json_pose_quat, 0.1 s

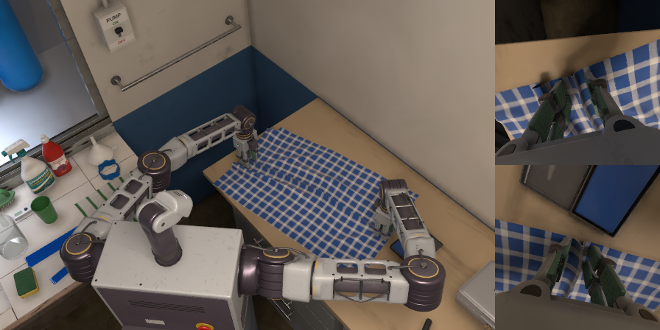R 415 -586 20, 0 -1 -100, -84 54 0, 33. L 699 -74 20, 0 0 -100, 84 -54 0, 35. Camera -521 -360 1552, 61 14 -78, 13 -99 -8
{"right": {"position": [0.415, -0.586, 0.020], "rotation": [0.002, 0.479, -0.878, 0.002], "gripper": 0.033}, "left": {"position": [0.699, -0.074, 0.020], "rotation": [0.002, 0.879, 0.477, 0.001], "gripper": 0.035}}

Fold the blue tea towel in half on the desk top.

{"right": {"position": [0.415, -0.586, 0.018], "rotation": [0.003, 0.479, -0.878, 0.000], "gripper": 0.027}, "left": {"position": [0.699, -0.073, 0.016], "rotation": [0.001, 0.879, 0.477, 0.001], "gripper": 0.027}}
